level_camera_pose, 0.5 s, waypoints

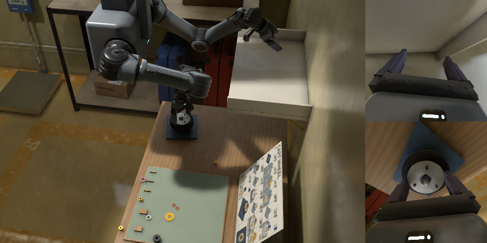R -28 1384 1489, 0 100 0, -73 0 -69, 89. L 425 997 1600, 65 71 27, -5 -31 95, 94. Base. Camera 1459, -1 69 73, 100 2 0
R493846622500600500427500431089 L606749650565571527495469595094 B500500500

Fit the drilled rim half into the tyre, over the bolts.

R493846622500600500427500431094
